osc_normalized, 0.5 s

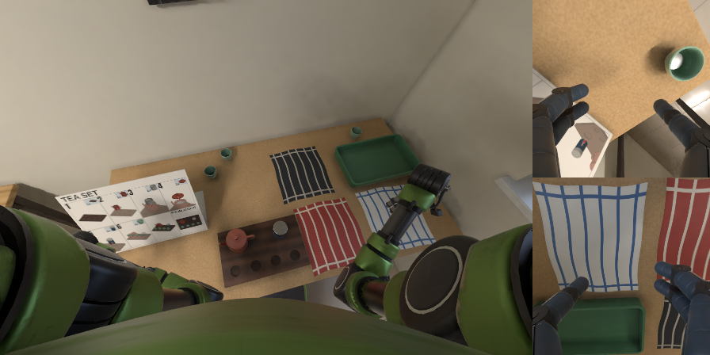R 392 -490 943, 0 0 -100, -31 95 0, 77, tips 0 -48 145, 12 47 147, -12 47 147. L 121 525 878, 1 0 -100, -86 51 -1, 76, tips 0 47 145, 12 -46 146, -12 -46 146. Base. Camera 98 2 1655, 48 1 -87, 2 -100 0

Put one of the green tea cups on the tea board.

[0.000, 0.000, 0.000, 0.000, 0.000, 0.000, -0.23, 0.000, 0.000, 0.000, 0.000, 0.000, 0.000, 0.000, 0.000, 0.000, -0.508, 0.049, -0.209, -0.005, -0.001, 0.421, -0.23, 0.000, 0.000, 0.000, 0.000, -0.006, 0.000, 0.000, -0.007, 0.000, 0.000, 0.000, 0.000]
